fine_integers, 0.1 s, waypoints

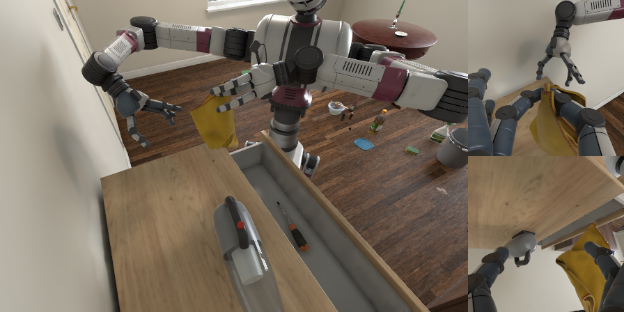R 500 -353 343, 12 70 -71, -98 17 0, 100, tips 0 -60 145, 23 102 129, 0 58 147, -23 103 129. L 433 -165 482, 36 -89 -27, -92 -29 -27, 0, tips 0 8 145, 23 -77 145, 0 -7 148, -23 -78 145. Camera 962 45 826, -65 -21 -73, -31 95 0
50021,-35255,34278,-15836,18842,6527,9999,0,-5955,14518,2303,10239,12912,0,5814,14672,-2303,10288,12897,43294,-16530,48222,15997,-14447,14687,0,0,802,14462,2303,-7744,14545,0,-674,14829,-2303,-7770,14500

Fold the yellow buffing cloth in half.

49993,-35227,34272,-15838,18840,6561,10060,0,-5995,14510,2303,10091,12989,0,5841,14658,-2303,10222,12924,45202,-16252,52190,17083,-13255,14250,0,0,-1970,12716,2303,-7804,14497,0,3629,11527,-2303,-7778,14493
